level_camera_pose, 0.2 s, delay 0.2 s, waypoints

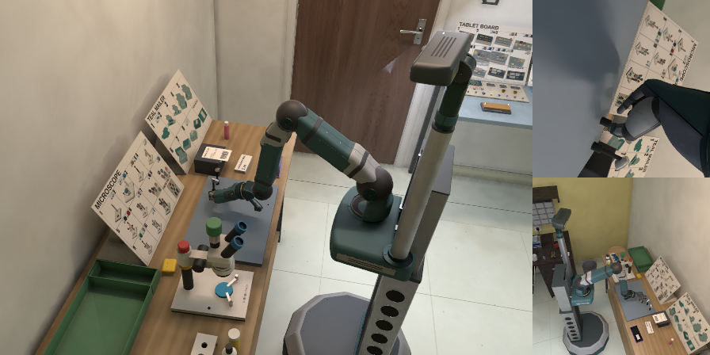R -150 1267 1339, -39 50 77, -89 0 -45, 13, tips 15 27 124, 15 67 125, 6 43 74. Base. Camera 1321, 2 66 75, 100 -4 0
R463817585461550577411500455013t500500500i500500500m500500500 B500500500

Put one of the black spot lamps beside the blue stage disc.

R461819588461550577411500455015t500499500i500501500
